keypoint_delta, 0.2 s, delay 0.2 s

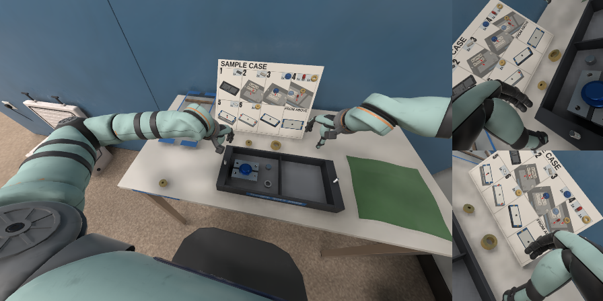R 290 395 343, 0 100 -1, -13 1 99, 62, tips 13 2 105, 18 76 105, 4 76 105. L -14 433 345, 0 100 -1, -60 0 -80, 43, tips 13 -12 105, 18 -67 105, 4 -69 105. Base. Head 14 49. Camera 1399, -2 81 59, 100 2 0

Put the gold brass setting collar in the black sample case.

R472513526502501497497500506t500500500i500500500m500500500 L435498547501501496497500509t500501500i500499500m500502500 B500500500
